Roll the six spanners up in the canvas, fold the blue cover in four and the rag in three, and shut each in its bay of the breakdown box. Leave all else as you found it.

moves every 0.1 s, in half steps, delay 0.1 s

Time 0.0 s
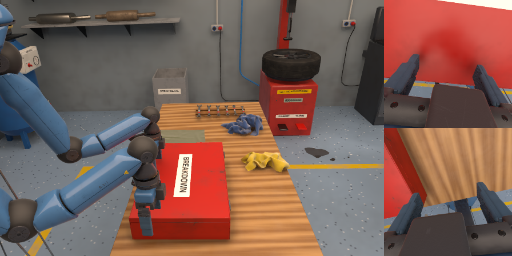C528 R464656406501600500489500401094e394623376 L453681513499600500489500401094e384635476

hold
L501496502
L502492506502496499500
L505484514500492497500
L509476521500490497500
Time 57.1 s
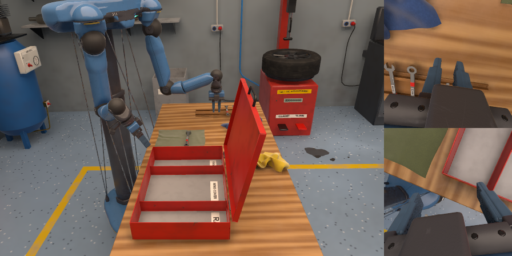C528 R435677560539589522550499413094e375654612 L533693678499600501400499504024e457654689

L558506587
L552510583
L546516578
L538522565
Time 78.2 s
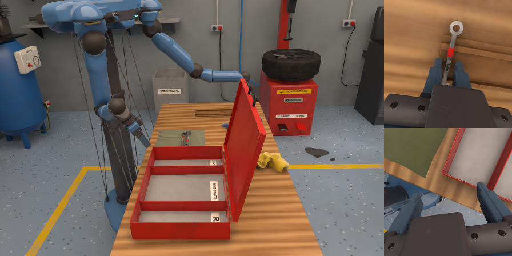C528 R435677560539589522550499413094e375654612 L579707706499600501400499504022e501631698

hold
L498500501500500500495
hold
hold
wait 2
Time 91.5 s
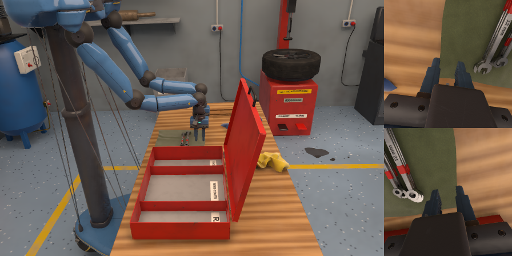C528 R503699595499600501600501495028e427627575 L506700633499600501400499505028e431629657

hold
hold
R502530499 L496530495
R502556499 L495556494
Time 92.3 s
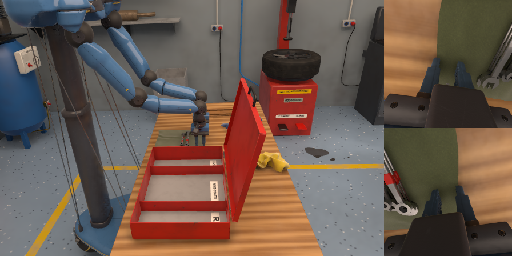C528 R503710595499600501600501495028e430625575 L505710632499600501400499505028e433627655

L498506501
L498506501500502500500
hold
L498506501
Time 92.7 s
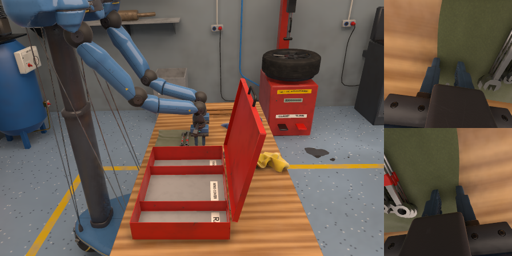C528 R503710595500600501600500495028e430625575 L505711632500600501400500506028e434627656

hold
hold
R498504501500500500495 L497506502500500500495
R497504500 L496506501
R493504501498500501492 L494506502501500502492
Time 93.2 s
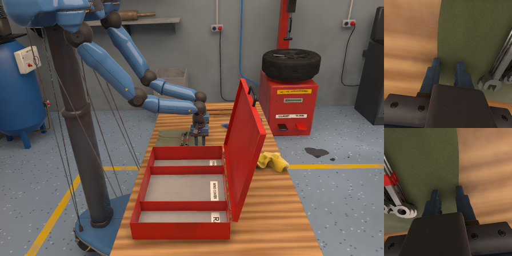C528 R503710595500600501600500495028e430625575 L505711632501600501400501506028e433628656

R490502500 L491506502
R490502500 L490506503500500503492
R493504501501500502492 L488508504
R493504501 L490508503501500502496
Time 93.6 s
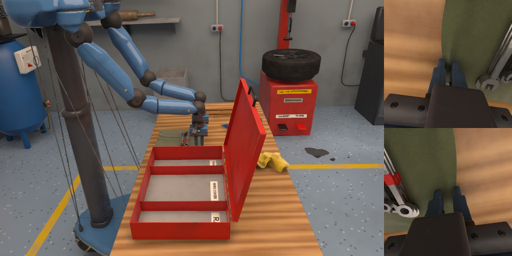C528 R501710595500600501600500495012e428626575 L504711632500600501400500506012e432628656

R493502501500500500495 L488508504
R493504501 L488508504501500502497
R494504499498500501497
R494504499 L492508503501498502497
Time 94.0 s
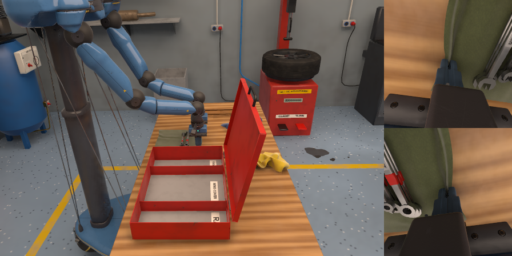C528 R500710595501600501600500495002e427627575 L503711632501600501400501506003e430629656

R494504499 L491508505
L492508503500500503500
hold
hold
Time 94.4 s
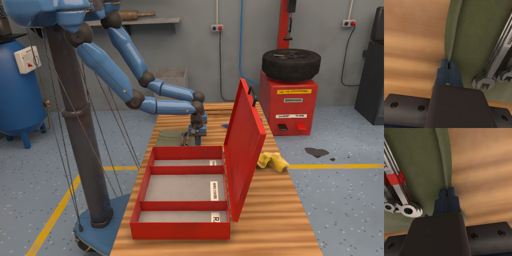C528 R500710595500600501600500495002e426627575 L503711632500600501400500505002e430629657

R496496501500500500500 L494500502500500500500
R494488502 L494492502502500499500
R496480501499500496500 L494482502501500494500
R494476499500500490500 L491476502500500490500
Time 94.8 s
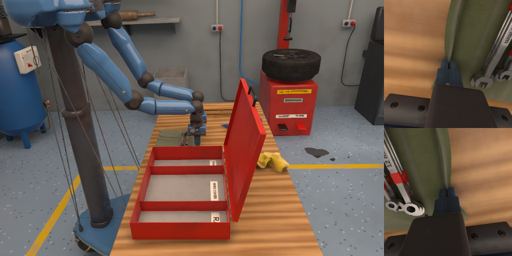C528 R500708595501600501600499495002e425628575 L502709633502600501400501505002e428630657

R489474499499500486500 L487474503499500486500
R484472499497500480500 L484472502498500481500
R480474500499500476500 L481474502499500476500
R477476500499500473500 L480478503499500473500
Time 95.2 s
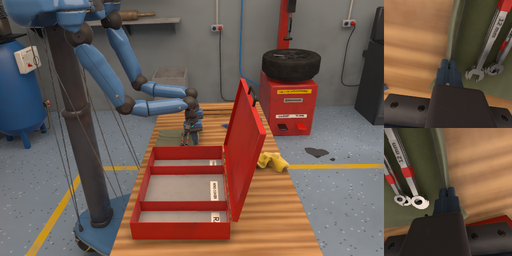C528 R497702595514599500599486495002e415633573 L499703633514599500401514505002e418635660

R476480501497500470500 L475482504499500470500
R474484500497500470500 L472484504498500468500
R472488499498500468500 L471488502498500468500
R472492499497500467500 L471494502498500468500
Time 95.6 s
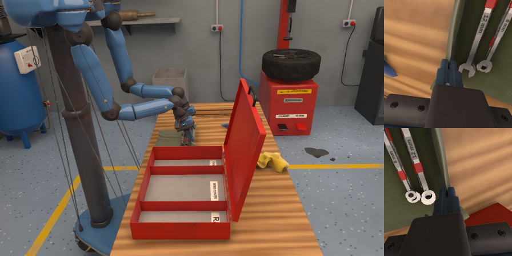C528 R490698596539592499592461495002e393639567 L493699633539592498408539505002e397640667

R470498501495500468500 L470500503498500468500
R470504501498500468500 L470504503498500468500
R470508501498500468500 L471508505498500468500
R472508499498500471500 L474510505498500471500
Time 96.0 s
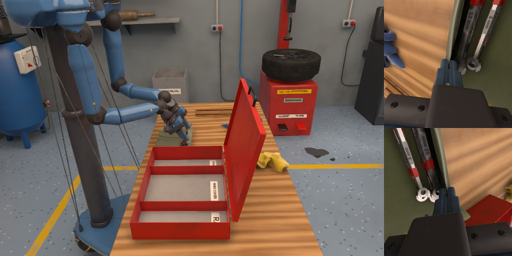C528 R485698596557582498582443496002e382640563 L487699634557582497418557504002e385640672

R476510498498500478500 L475512504498500478500
R480514500498502484500 L480512503501500484500
R484514499498502491500 L484512502500500490500
R490510500499500496500 L488510501499500493500
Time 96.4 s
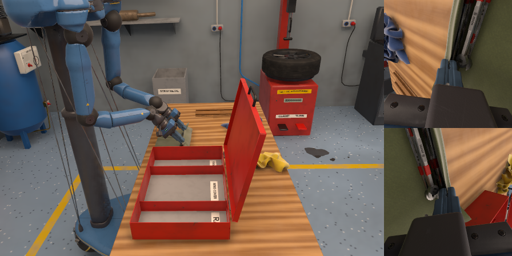C528 R479700596569572497572431496002e373640558 L482701634569572496428569504002e377639678

R494506499
R497504500499500498500
hold
hold
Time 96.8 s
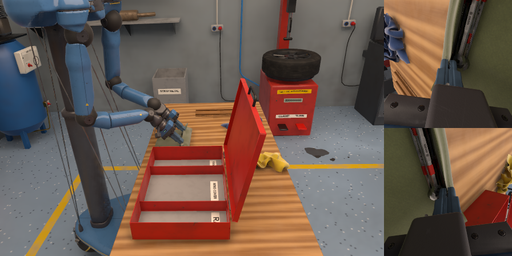C528 R478701597571571497571429497002e372640557 L481702634571571496429571504002e375639679

hold
hold
hold
hold
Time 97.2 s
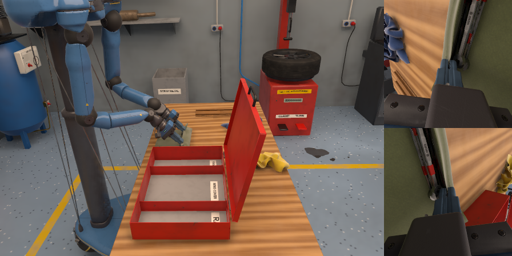C528 R478701597570571497571429497002e372640557 L481702634570571496429571504002e375639679

R499500498500500500514
R499500498500500500507
hold
hold
hold
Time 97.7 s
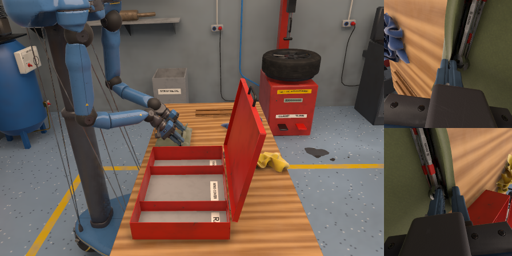C528 R478701596570571497571430497016e372640557 L481702634570571496429571504002e375639679

hold
hold
R493498501
R486498501
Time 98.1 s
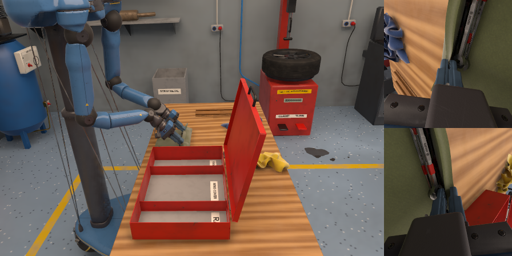C528 R478701596570571497571429497009e371640556 L481702634570571496429571504002e375639679

R478498502
R474498502
R470500501499500506500
R468500502500500510500
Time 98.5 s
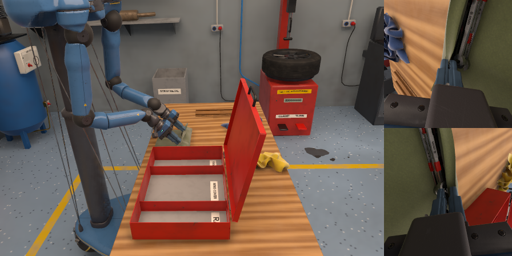C528 R473701597570571497571430497009e369639554 L481702634570571496429571504002e375639679

R471494505501500512500
R471492505501500514500
R474488502501500514500
R478486502501500512500
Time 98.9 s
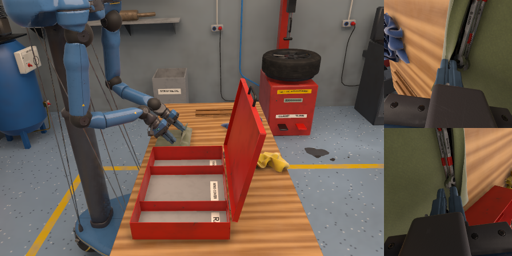C528 R467700597564577497577436497009e367639552 L481702634570571496429571504002e375639679

R486486501502500509500
R488486501501500507500
R493492501499500506500
hold
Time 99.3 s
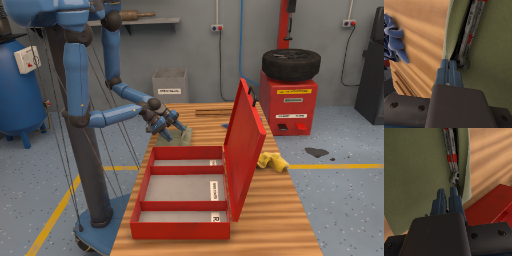C528 R463697597558582498581442496009e366638551 L481702634570571496429571504002e375639679

hold
hold
R500498500
L498498501500500500515
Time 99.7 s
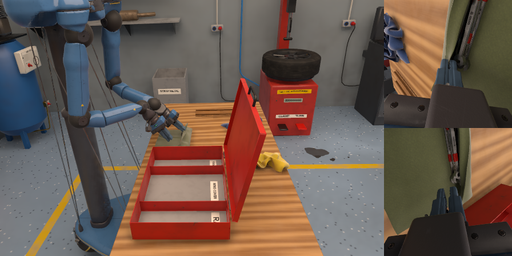C528 R463696597557582497582443496009e366638551 L481702634570571496429571504002e375639679

L498498501500500500507
L500500500
hold
L498500501
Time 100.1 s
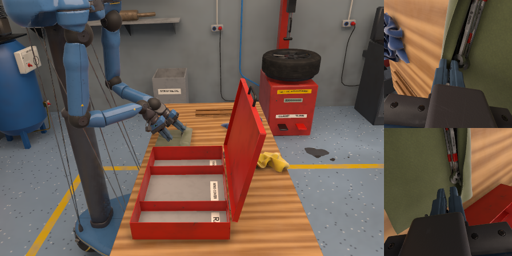C528 R463696598557582497582443496009e366638551 L481702634570571496429571504008e375639679

L491500502
L484500499
L479500499
L473502501500500503500
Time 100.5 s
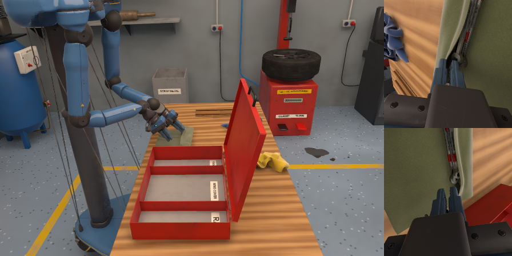C528 R463696597557582497582443496009e366638551 L479702634570571496429571504008e374638680

L470504503501500507500
R499500498501500502505 L467502503501500512500
R494500499501500504500 L467498503501500517500
R489498499500500510500 L467494503502498522500
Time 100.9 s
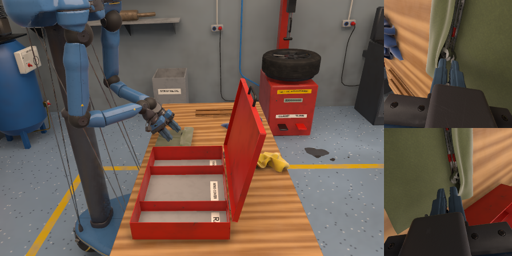C528 R463696597556583498583444496009e366638551 L471703635565576497425565504008e371637684

R486498501501500517500 L468490502502498526500
R483500501502500519503 L470488503502500529504
R480498503502500522500 L471488502502500529500
R475498504501500524503 L470488501502500529508
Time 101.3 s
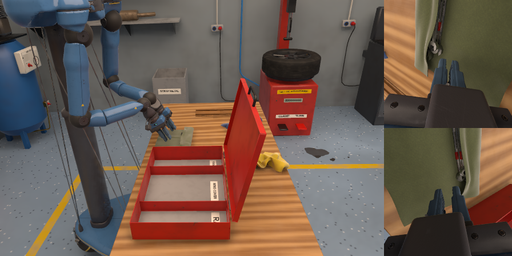C528 R459696597545589498589455496017e368639553 L464701636549587498413549504008e371638683

R474498502501500524500 L468486502501502527500
R474498500501500524503 L468486502502500526503
R474498500501500524500 L467488503502500526500
R474500500501500524504 L467488503501500527504
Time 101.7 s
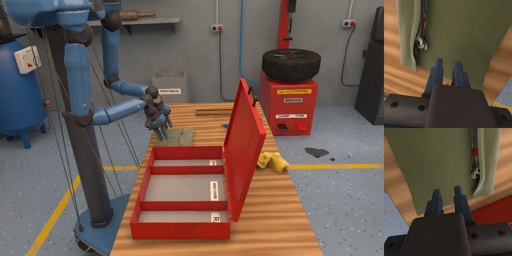C528 R453696598528596499596472495023e370639556 L457698636530595499405530505019e373638681

R474500500502500526500 L467492503502500529500
R476498501501500524500 L467498500502500526503
R477498500502500522500 L472502499503500523500
R482502499502502519503 L476504501502500519504
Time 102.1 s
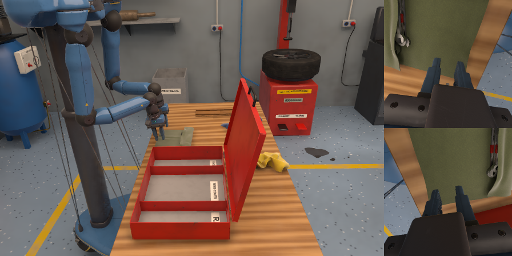C528 R448696598512599500599488495027e372640558 L450696636513599500401513506026e375639679

R487504500501500514500 L481504502501500514500
R492504499500500510500 L486502501501500512500
hold
hold
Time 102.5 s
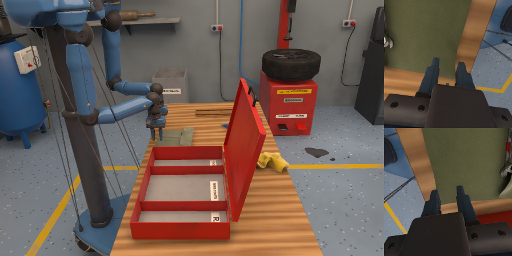C528 R445696598500600501600500495030e375640559 L446697636501600501400501506030e377639677

R498502501 L500504500
R496518501500500500503 L500520497500500500503
R492536499 L502538496
R492544499 L502546496
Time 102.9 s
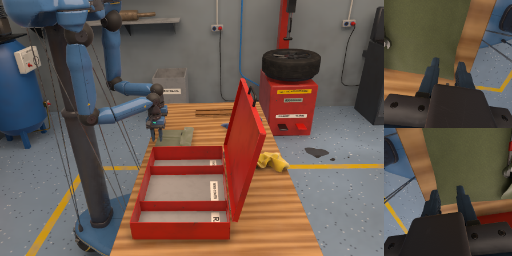C528 R445698598500600501600500495030e375640559 L446699636500600501400500506030e377639677

R493546501 L502544496
R494538499500500500495 L502538496500500500503
R497528500 L500528497500500500495
R498518501 L499518498
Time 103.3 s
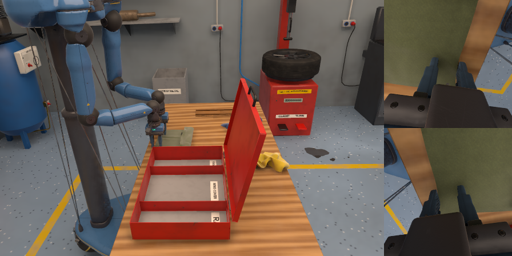C528 R443708597499600501600501495033e374640559 L446709635500600501400500506033e379639676

R498510501500500500506 L498512501
hold
hold
L500510503500500500497
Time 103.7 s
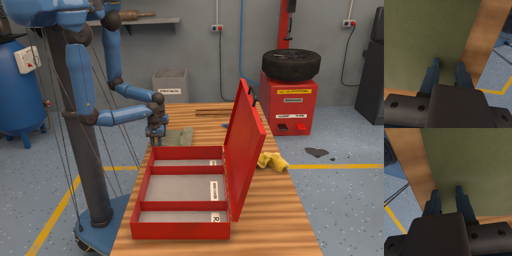C528 R443710598500600501600500495028e374640559 L446711635500600501400500506028e379639676

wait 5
L500510503500500500505
hold
hold
R503504500500500500495 L500508503500500500496
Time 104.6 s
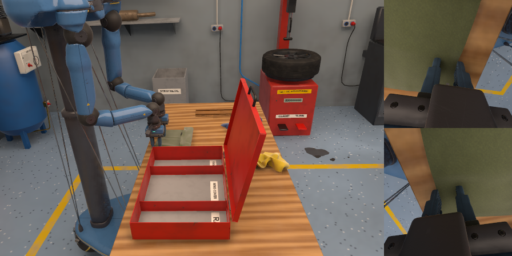C528 R443710598500600501600500495028e374640559 L446711635500600501400500506026e379639676

L502508503500500500492
R506504501500500500492 L502508503500500500492
R509504498 L504508502
R510504500500500500492 L506508501
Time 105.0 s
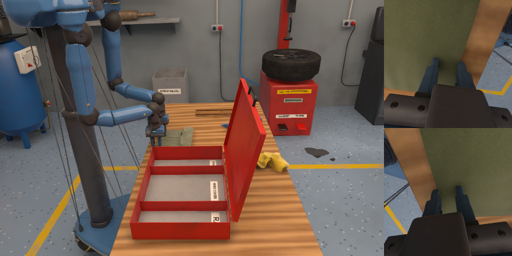C528 R444710598500600501600501495020e375640559 L446711635500600501400500506028e379640676

R508504501 L506508501500500500492
R508504501500500500496 L506508501500500500492
R510504500 L507508499
R507504499500500500497 L508508501
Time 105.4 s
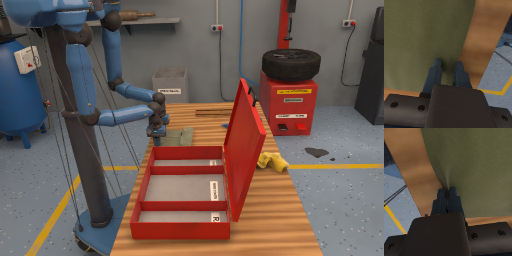C528 R445710598499600501600501495007e376640560 L447711635500600501400500506023e380640675

R506504498 L508510501500500500493
R506504498500500500497 L508510501
hold
R504502499 L503510500502500499496
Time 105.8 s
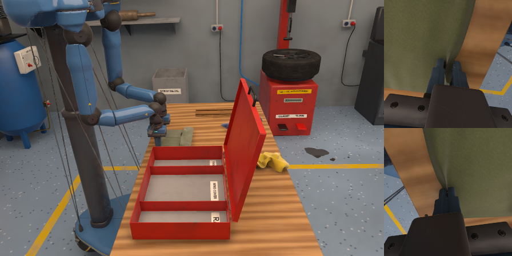C528 R446710598499600501600501495002e376640560 L448711635500600501400500506010e381640675

hold
L501510502500500500497
hold
hold
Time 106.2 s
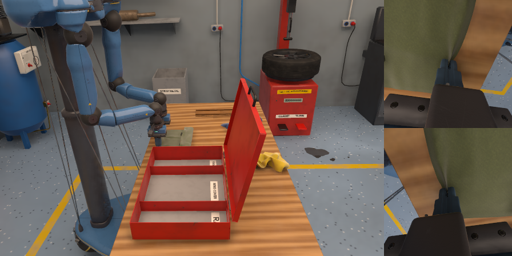C528 R446710598499600501600501495002e376640560 L449711635500600501400500506002e381640675

R502492499 L501500502
R503480498 L503488500
R507468499 L508472501
R513460500 L513460500
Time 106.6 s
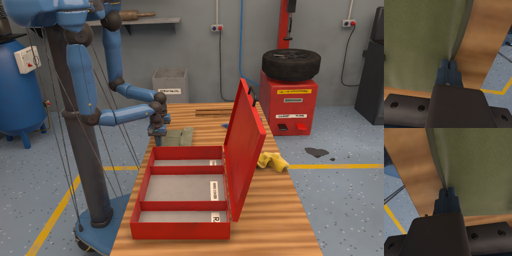C528 R447707597499600501600501495002e376640560 L449709635500600501400500506002e381640675

R516456498 L518456496
R520456497 L523454497
R528458496 L529456498
R530460497 L533460500
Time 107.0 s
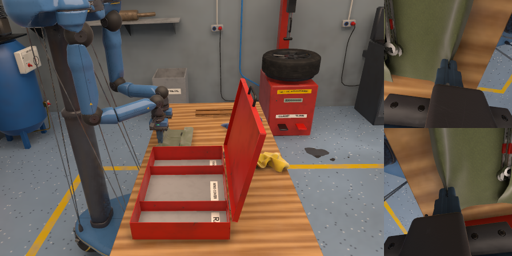C528 R451697597500600501600501495002e380640562 L454699635500600501400500506002e385640672

R534464499 L537464499
R541470501 L539468498
R544476498498500501500 L542474498500500503500
R546480494500500503500 L546478497501500504500
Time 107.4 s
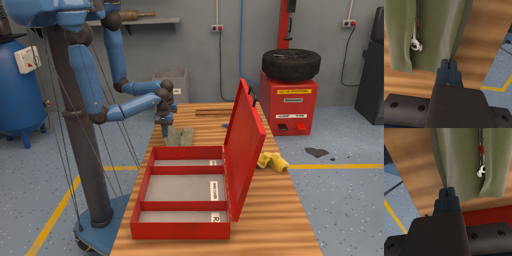C528 R459690597499600501600501495002e388640565 L462691634500600501400499506002e393640668

R546484494501500507500 L550482496502500506500
R548488496499500508500 L552486495502500509500
R550494496499500508500 L553492497500500510500
R552500498500500510500 L552500498500500510500
